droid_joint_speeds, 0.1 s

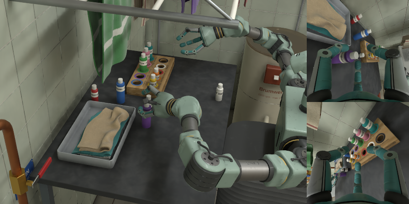R joints 98 82 -68 117 -118 63 10, 540 -383 154, 89 25 -39, -38 -10 -92, 51, tips 0 -33 147, 29 16 147, -29 17 147. L joints 111 39 -97 118 -145 51 54, 590 28 114, 74 -56 -38, 30 -23 93, 52, tips 0 34 147, 29 -17 146, -30 -17 146. Torso joints 12. Base. Camera 270 1289 1027, 19 -80 -57, -97 -25 3

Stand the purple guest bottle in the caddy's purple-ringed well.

[0.00, 0.00, 0.00, 0.00, 0.00, 0.00, 0.00, 0.64, 0.000, 0.000, 0.000, 0.000, 0.000, 0.000, 0.000, 0.000, 0.000, 0.02, 0.02, 0.00, 0.00, 0.04, -0.01, -0.02, 0.67, 0.000, -0.031, -0.005, -0.033, 0.023, -0.006, 0.031, 0.021, -0.005, 0.000, 0.000, 0.000, 0.00]
